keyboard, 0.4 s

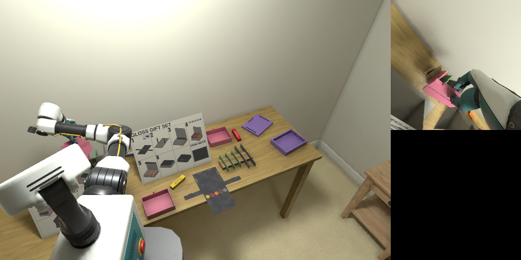R -604 897 865, 40 90 -18, -45 36 82, 3, tips 15 38 124, 24 56 126, 6 56 125, -11 43 56, -22 42 51. Base. Camera 1981, -1 69 72, 100 2 0

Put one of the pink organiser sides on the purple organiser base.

> x3 B -37 -8 -0.6
